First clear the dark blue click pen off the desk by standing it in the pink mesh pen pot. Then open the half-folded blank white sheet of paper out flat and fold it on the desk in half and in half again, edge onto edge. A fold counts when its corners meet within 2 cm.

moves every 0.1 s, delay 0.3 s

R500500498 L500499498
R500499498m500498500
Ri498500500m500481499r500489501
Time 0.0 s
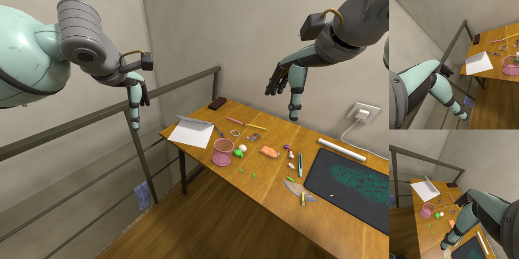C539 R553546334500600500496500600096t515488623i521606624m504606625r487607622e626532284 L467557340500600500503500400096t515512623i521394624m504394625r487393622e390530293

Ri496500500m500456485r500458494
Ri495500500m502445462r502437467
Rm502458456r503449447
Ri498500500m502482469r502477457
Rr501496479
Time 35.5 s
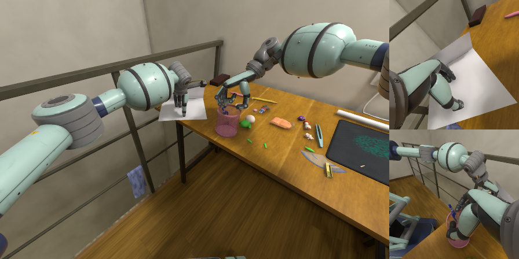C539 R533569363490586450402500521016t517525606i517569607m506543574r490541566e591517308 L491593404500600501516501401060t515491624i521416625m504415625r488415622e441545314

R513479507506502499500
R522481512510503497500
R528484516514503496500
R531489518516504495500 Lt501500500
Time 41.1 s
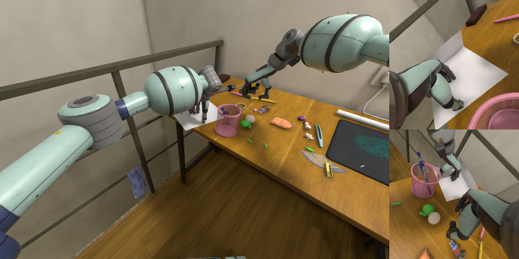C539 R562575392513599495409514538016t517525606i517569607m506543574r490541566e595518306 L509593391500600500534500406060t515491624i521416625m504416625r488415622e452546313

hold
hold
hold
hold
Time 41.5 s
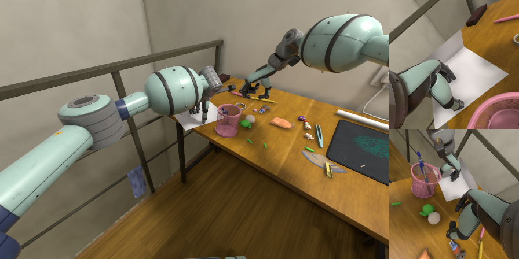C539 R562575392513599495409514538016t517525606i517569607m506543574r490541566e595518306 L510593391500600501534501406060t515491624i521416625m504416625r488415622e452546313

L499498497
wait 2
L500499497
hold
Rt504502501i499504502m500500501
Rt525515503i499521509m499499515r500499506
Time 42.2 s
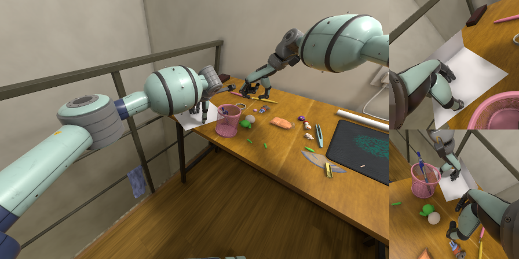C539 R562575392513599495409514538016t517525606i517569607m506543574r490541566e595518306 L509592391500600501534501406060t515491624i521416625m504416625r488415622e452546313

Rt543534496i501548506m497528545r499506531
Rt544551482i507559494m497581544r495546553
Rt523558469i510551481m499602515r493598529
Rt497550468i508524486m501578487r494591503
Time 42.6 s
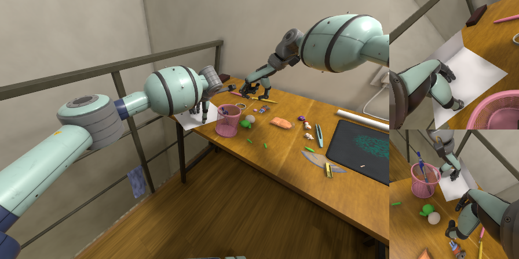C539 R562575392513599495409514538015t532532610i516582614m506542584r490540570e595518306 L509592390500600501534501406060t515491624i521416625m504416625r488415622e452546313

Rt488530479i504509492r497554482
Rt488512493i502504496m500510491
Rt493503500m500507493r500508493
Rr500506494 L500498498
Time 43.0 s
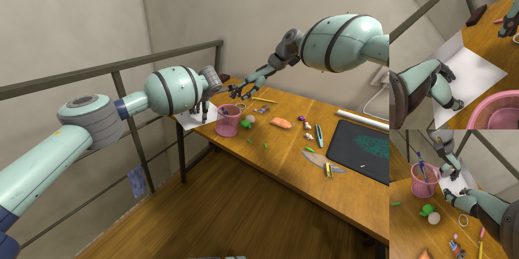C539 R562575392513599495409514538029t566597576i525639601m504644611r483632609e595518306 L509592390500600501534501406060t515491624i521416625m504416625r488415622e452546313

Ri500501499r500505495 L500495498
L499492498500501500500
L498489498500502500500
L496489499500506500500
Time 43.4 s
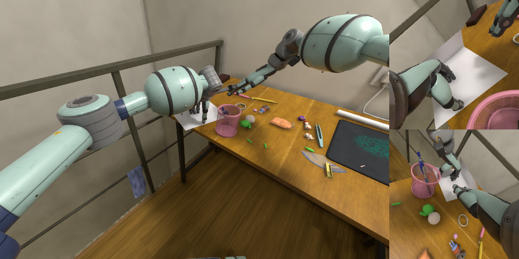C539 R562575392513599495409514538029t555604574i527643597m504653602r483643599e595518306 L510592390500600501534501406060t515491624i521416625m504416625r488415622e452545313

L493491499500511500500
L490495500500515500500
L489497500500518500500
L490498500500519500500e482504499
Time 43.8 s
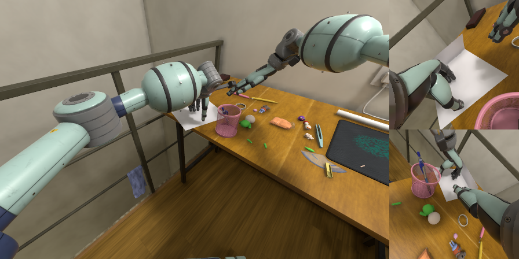C539 R562575392513599495409514538029t555604574i527643597m504653602r483645598e595518306 L509588391500600501528501404060t515491624i521416625m504416625r488415622e448544314

L490498500500519499500e483504499
L490499500500517499500e486503499
L492502499500513500500e492505499
L495506499500508500500e498509499
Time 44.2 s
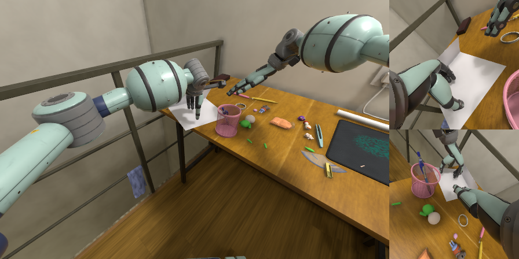C539 R562575392513599495409514538029t555604574i527643597m504653602r483645598e595518306 L504587391500600501503501400060t515491624i521416625m504416625r488415622e438544313

L499509498500504500500
L499511498
L500509498
L500506498
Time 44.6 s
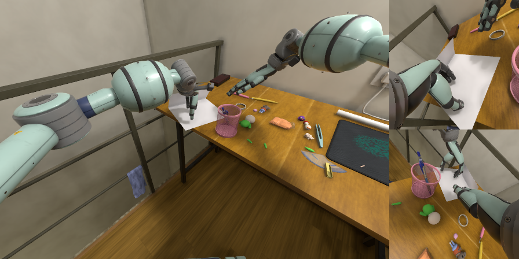C539 R562575392513599495409514538029t555604574i527643597m504653602r483645598e595518306 L502589392500600501486501401060t515491624i521416625m504416625r488415622e433546313

L500503498500499500500
L501500498500497500500
L503499498500494500500
L505499498500492500500
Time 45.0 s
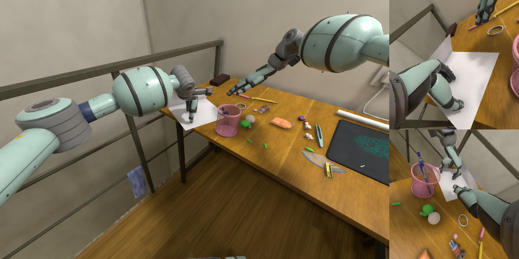C539 R562575392513599495409514538029t555604574i527643597m504653602r483645598e595518306 L502593392500600501486501401060t515491624i521416625m504416625r488415622e433548313

L505499497500490500500
L506499497500488500500
L506499497500488500500
L506499497500488500500
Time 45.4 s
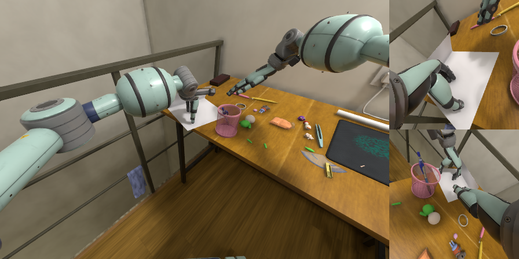C539 R562575392513599495409514538029t555604574i527643597m504653602r483645598e595518306 L503593392500600501495501400060t515491624i521416625m504416625r488415622e436547313

L506499497500488500500
L506499497500488500500
L506499497500489500500
L506499497500489500500
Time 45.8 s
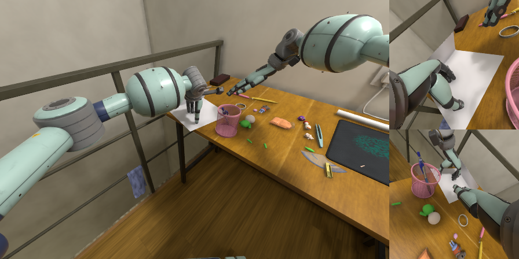C539 R562575392513599495409514538029t555604574i527643597m504653602r483645598e595518306 L505593391500600500512500401060t515491624i521416625m504416625r488415622e443547314

L505499497501489500500
L505499497501490500500
L503499498500493501500
L502499498500496501500
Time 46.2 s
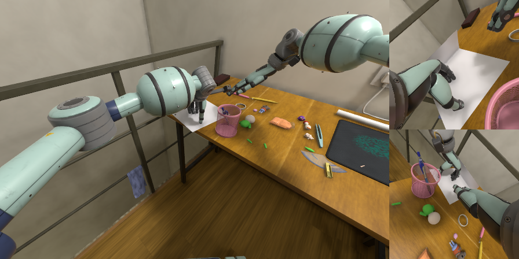C539 R562575392513599495409514538029t555604574i527643597m504653602r483645598e595518306 L508593391500600500529500404060t515491624i521416625m504416625r488415622e449547313

hold
hold
hold
R500500498 L499500498
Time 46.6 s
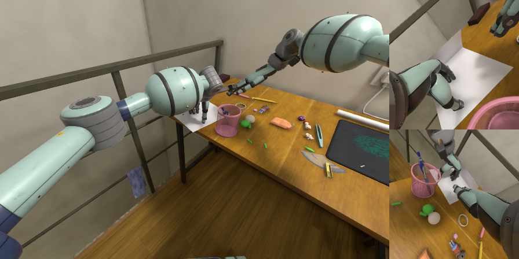C539 R562575392513599495409514538029t555604574i527643597m504653602r483645598e595518306 L509593391499600501537501407060t515491624i521416625m504416625r488415622e453546313

R500502499 L499501498
R499504501 L499502498
R499506503 L500503498t499500500
R500507504 L500504498500499500500
R500508505 L500504498500498500500
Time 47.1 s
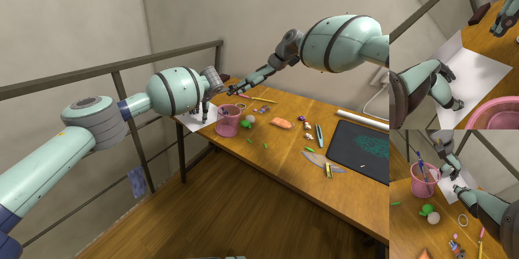C539 R562576392513599495409514538029t555604574i527643597m504653602r483645598e594519307 L509593391499600501537501407061t516491624i521416625m504416625r488415622e453547313

R500509505 L500504498500496500500
R499508503 L500504497500494500500
R499506501 L501504497500492500500
R500503499 L501503497500491500500t502499501
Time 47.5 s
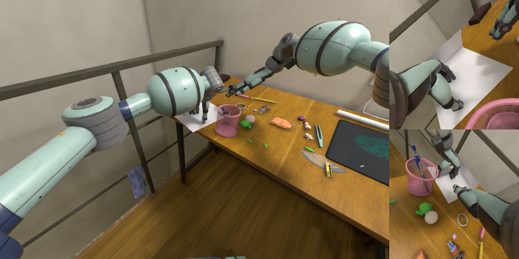C539 R562579396513599495409514538029t555604574i527643597m504653602r483645598e589523310 L509593391500600501539501408061t514491624i521416625m504415625r488415622e454547313

L501503498500491500500t503499501
L501503497499491500500
L502504497499491500500t505499500
R500500495 L502504497500491500500t504500500i500501500r500501500
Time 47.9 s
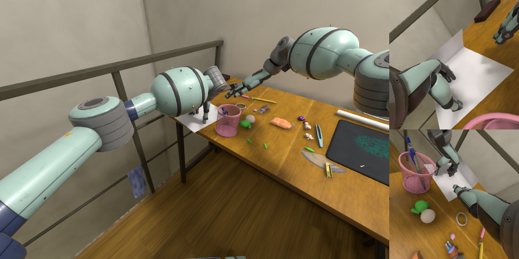C539 R562581398513599495409514538029t555604574i527643597m504653602r483645598e587525312 L510593391500600501549500413061t512491624i521416625m504415625r488415622e459546313

L501504496500493500500t502496500i500504500m500502500r500504500
L500503496500495500500t501494500i500505500m500503500r500506500
Lt501495500i500504500
Lt501497500r500504500
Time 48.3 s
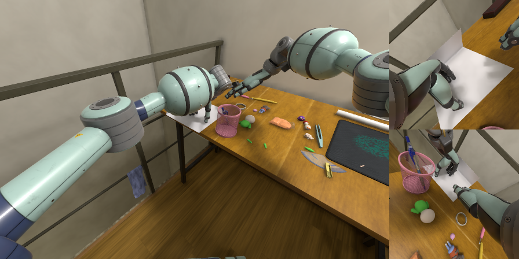C539 R562581398513599495409514538029t555604574i527643597m504653602r483645598e587525312 L510593391500600500559500419061t514491624i521415625m504415625r488416622e464546312

Li500502500r500503500
Lt501498500m500501500
Lt501499500
Lr500501500
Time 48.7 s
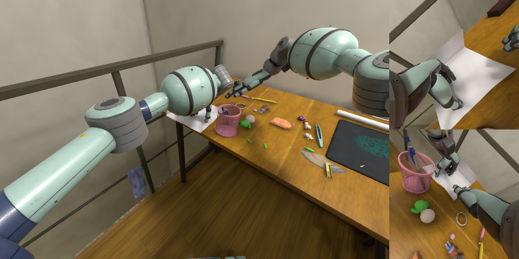C539 R562581398513599495409514538029t555604574i527643597m504653602r483645598e587525312 L510593391500600500561500421057t514489624i521418625m504418625r488422622e465546311

Li500501500
R500500495
Lt501499500
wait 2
L499501497
L499499497
L499494496
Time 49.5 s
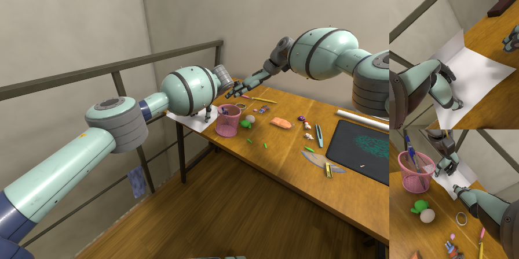C539 R562581398513599495409514538029t555604574i527643597m504653602r483645598e587525312 L510593391500600500562500421057t514490624i521419625m504418625r488424622e465546311

L499488496r500501500
L498485495500502499500t500501500i500498500m500498500r500492500e502492500
R499499494 L498487494500505499500t500502500i500496500m500497500r500491500
R498501494 L496491492500510500500
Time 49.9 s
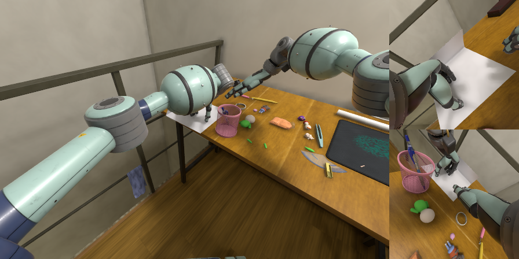C539 R562581398513599494409514538029t555604574i527643597m504653602r483645598e586525311 L510591391500600500562500421055t515489624i521419625m504418625r488424622e465545311

R496502494 L495495489500514500500i500498500
R493504493 L493497487500516500500
R489506491 L493497486500517500500
R486509490 L494497486500518500500
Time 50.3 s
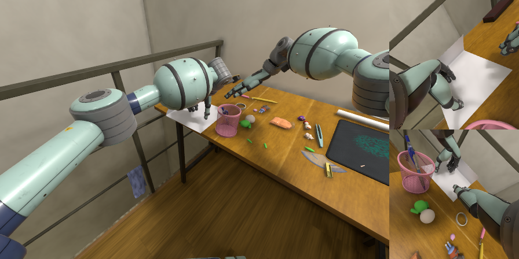C539 R561582398513599494409514538029t555604574i527643597m504653602r483645598e587525311 L509587388500600500551500414060t515491624i521416625m504416625r488415622e456543313

R484510490 L494498485499518500500
R486511491 L493498485499518500500
R489511492 L493498486499518499500
R494512494 L494498486499518499500e478502498
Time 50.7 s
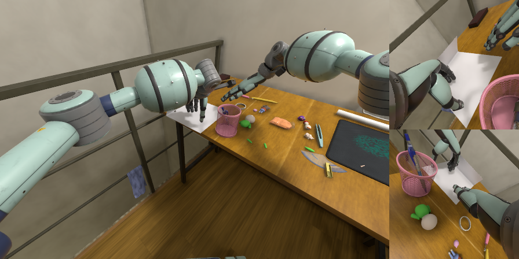C539 R556585396513599495409514538029t555604574i527643597m504653602r483645598e588524311 L506586383500600500527500404060t515491624i521416625m504416625r488415622e442544314

R497512496 L494498486500517500500
R500513496 L494497487500517500500
R500511497 L494498488499516500500
R500511497 L495498490499512500500
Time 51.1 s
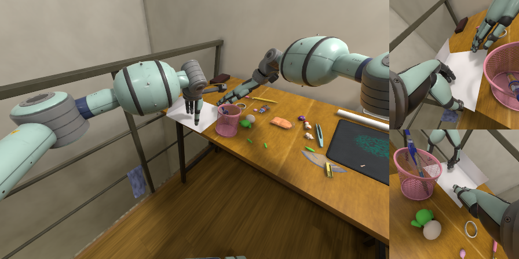C539 R552590394513599494409514538029t555604574i527643597m504653602r483645598e589525311 L504585378500600500502500400060t515491624i521416625m504416625r488415622e430543313

R500511497 L497499493500508500500
R500508496
R500505497 L500499498
hold
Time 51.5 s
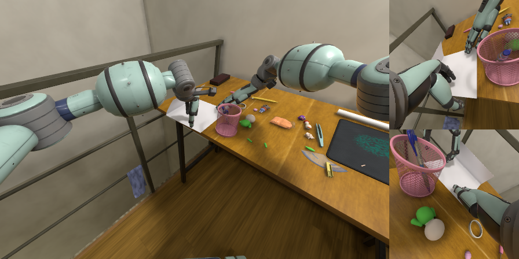C539 R552595394513599494409514538029t555604574i527643597m504654602r483645598e589528311 L502584374500600500484500401060t515491624i521416625m504416625r488415622e423544311

hold
Rm500497503
hold
Rm500496504 Lt501500500
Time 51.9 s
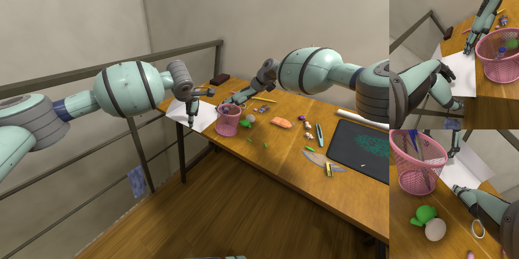C539 R552596395512599495409513539030t555604574i527643597m505656599r483645598e590528311 L502584374500600500483500401060t515491624i521416625m504416625r488415622e423544311

R501501496 Lt516491501i501490499m500496501r500499500
Lt542471494i502472494m500481502r499489500
Rm500496504 Lt554447478i504455483m500457496r497469496
Rm500496505 Lt538431461i505455475m500443482r496451484
Lt497429454i503473482m501453476r496458481
Rm500495507 Lt483454469r498478486
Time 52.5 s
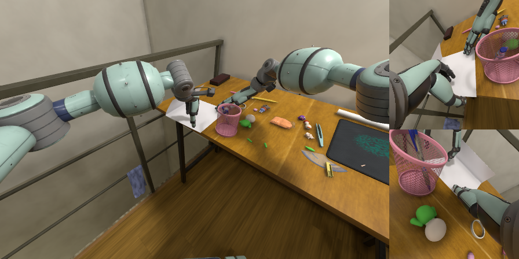C539 R552596395512599495409513539030t555604574i527643597m504655599r483645598e590528311 L502584374500600500483500401060t544475623i522397623m504403627r487408622e423544311

Rm500495506 Lt487481486i501494494r499490491
Rm500494507 Lt493495498m500497496r499493493
L500500499
L501502502500499500500
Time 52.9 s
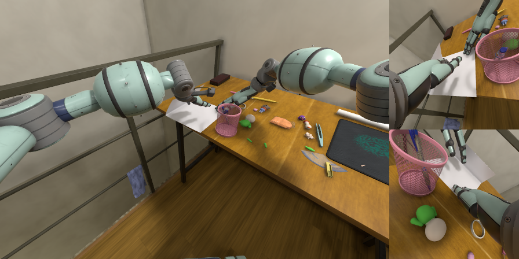C539 R552596395512599495409513539030t555604574i527643597m504655600r483645598e590528311 L502584374500600500483500401029t560399576i526361602m505349604r483362604e423544311

Rm500494507 L504504505500496500500t499499499r500499499
L507507511500493500500t499499499
Rm500493507 L509509515500490500500
Rm500494506 L509511517500489500500
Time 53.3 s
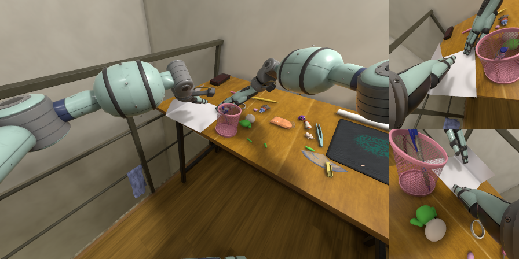C539 R552596395512599496409512539030t555604574i527643597m504655601r483645598e590528311 L502585375500600500484500401030t556397575i527357597m505347602r482355598e425545311

Rm500494507 L507511517500490500500
Rm500494507 L502510516500493500500
Rm500493507 L496508514501496500500
Rm500494506 L492506511501499500500
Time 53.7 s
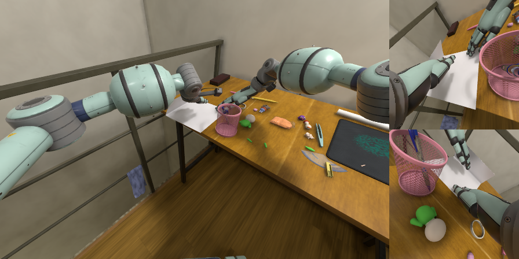C539 R552596395511599496409512539029t555604574i527643597m504654601r483645598e590528311 L506589381500600499498499400029t555396574i527357597m505347602r482355598e434546313

Rm500493507 L489503509500501500500
L487499507500503500500
L486496506501505500500
L485496505501506500500e493499499
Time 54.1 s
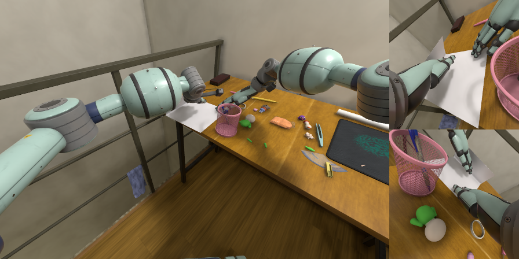C539 R552596395511599496409512539029t555604574i527643597m504654602r483645598e590528311 L504592387500600499503499400029t555396574i527357597m505347602r482355598e436548313

L484497505500507500500
L484498505500508500500
L483501504500508500500
L484502504500508500500
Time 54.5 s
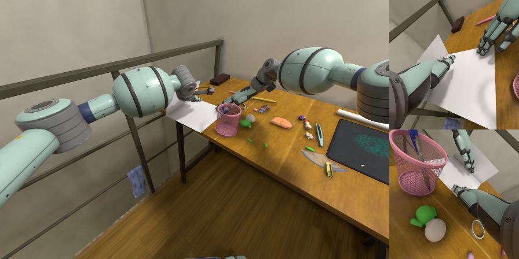C539 R552596395511599496409512539029t555604574i527643597m504653602r483645598e590528311 L498592391500600500496500400029t555396574i527357597m505347602r482355598e431547312

L484502504500509500500
L485504503499509500500
L486505503500509500500
L486506502500509500500
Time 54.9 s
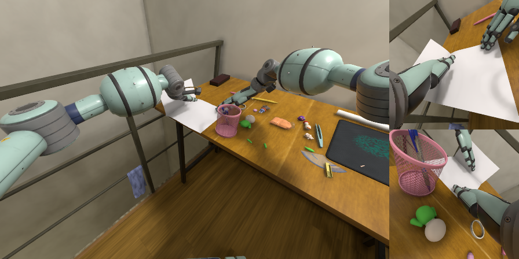C539 R552596395511599496409512539029t555604574i527643597m504653602r483645598e590529311 L491593393500600500484500401029t555396574i527357597m505347602r482355598e425549311

L487506502500508500500
L488506502500508499500
L489506502500508499500
Rm500494507 L491507501500507500500
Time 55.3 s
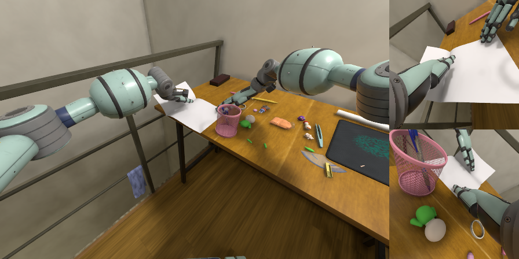C539 R552596395511599496409512539029t555604574i527643597m504653602r483645598e590529311 L485595395500600500471500404029t555396574i527357597m505347602r482355598e420551310

L493508500500505500500
Rm500495506 L496509499500503500500
L498509499
L499508499m500501502
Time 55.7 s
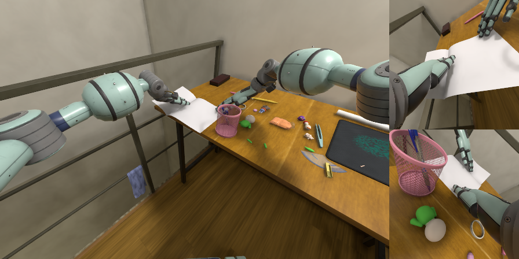C539 R552596395511599496409512539029t555604574i527643597m504653602r483645598e590529311 L481598396500600500461500408029t555396574i527357597m505347602r482355598e418553309

L500507498
L500506498m499504505
R501503497499500498500 Lm499505507
Rm501495505 Lm499506508
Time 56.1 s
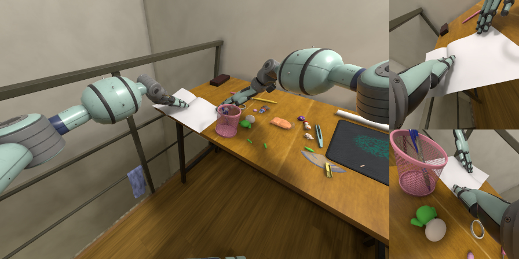C538 R552596395511599496409512539029t555604574i527643597m504653602r483645598e590529311 L480600397501600501459502409031t555396574i527356597m505343597r482355597e417555309

Lm499507508
Rm501496504 Lm499508509
Rm501495505 Lm499508509
Lm499509510
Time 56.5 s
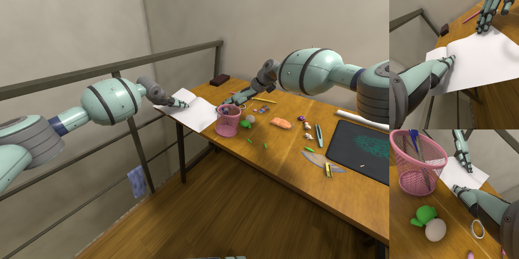C538 R552596395511599496409512539029t555604574i527643597m504653602r483645598e590529311 L480600397501600502459503409031t555396574i527356597m505343598r482355597e417555309

Lm499510510
Lm499511511
L499502497i499500500m499511512
L499499497496501502500m499511512
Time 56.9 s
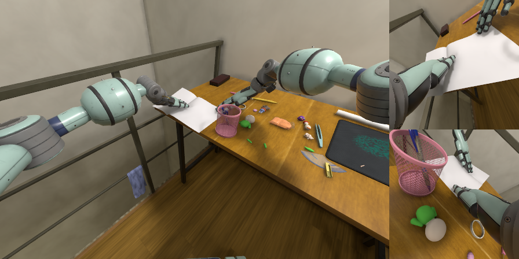C538 R552596395511599496409512539029t555604574i527643597m504653602r483645598e590529311 L480600397502600503459503409031t555396574i527357597m504343598r482355597e417555308

L500493496497502501500m500511512
L503488494497502501500i501500500m500511511
L506485495i501500500
Rm500495505 L512484499498501501500m500503503
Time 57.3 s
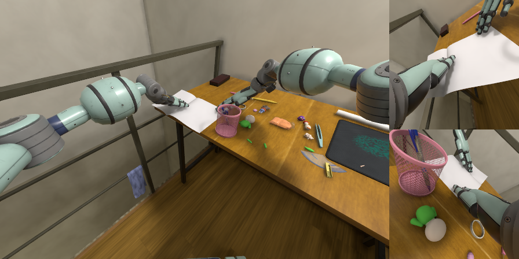C539 R552596395511599496409512539029t555604574i527643597m505653602r483645598e590529311 L480598397501600502458502409028t555396574i526356597m503348604r482355597e417554308

L516488506m500495496
L518493514m500492493
Rm500495506 L519498519m500493493
L517500520m500496495
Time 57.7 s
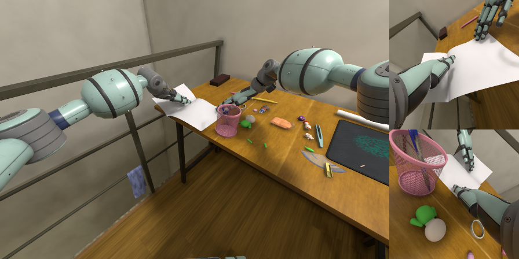C539 R552597395511599496409512539029t555604574i527643597m505653602r483645598e590529311 L484593397500600499456500410026t555396574i527357597m504354610r482355597e421551310

L511503515
Rm499495506 L504508511
L498513506
L496515502
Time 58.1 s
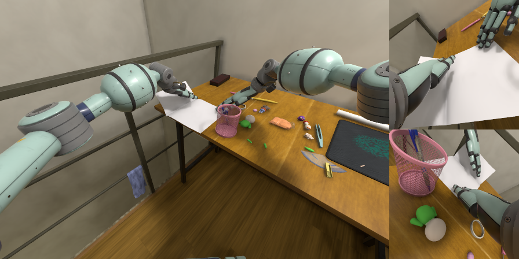C539 R552596395511599496409512539029t555604574i527643597m505653602r483645598e590529311 L491593405500600499456499410029t555396574i527357597m504347602r482355597e436549313

Rm499496504 L495514500
L496512498
L498509496m500501502
L498507496m500503505
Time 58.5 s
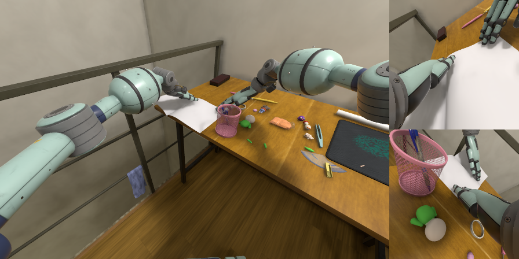C539 R552596395511599496409512539029t555604574i527643597m504653603r483645598e590529311 L490599409500600499456500410030t555396574i527356597m504345600r482355597e440551313

L498503496m500505506
L498498495m500504505
Rm501495505 L500491494m499505506r500501501
L503484492m499507508e515490502
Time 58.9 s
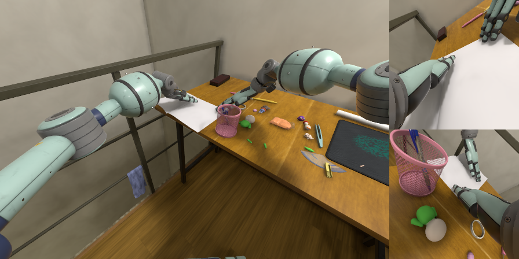C538 R552596395511599496409512539029t555604574i527643597m504654602r483645598e590529311 L490600409501600501456502410032t555396574i527356596m505343597r482354597e439553313

L503481489m499506507e506488501
L500482485m500501500e496494499
L493488480m500498497e485499499
L487495476e476504496
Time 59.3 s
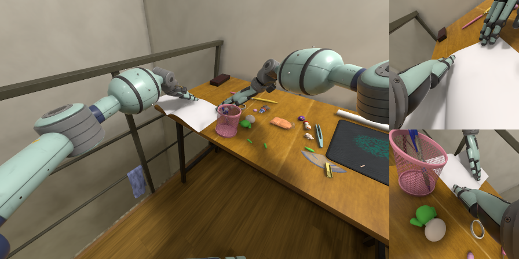C539 R552597395511599496409512539029t555604574i527643597m505653602r483645598e590529311 L491595407500600500456500410028t555396574i527356597m504349605r483355598e437549313

Rm500495506 L481499474m500498498
L480499473
L479500473
L480500473
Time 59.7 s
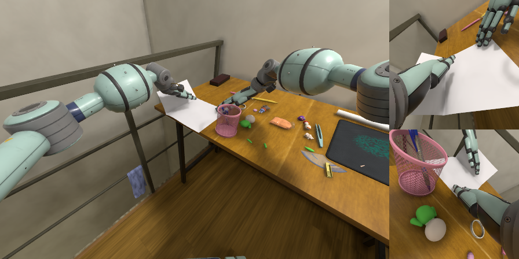C539 R552596395511599496409512539029t555604574i527643597m505653602r483645598e590529311 L486592399500600500456500410029t555396574i527356597m504347602r483355598e424549311

L479500473
L479500473
Rm499495505 L480501476
L482503480
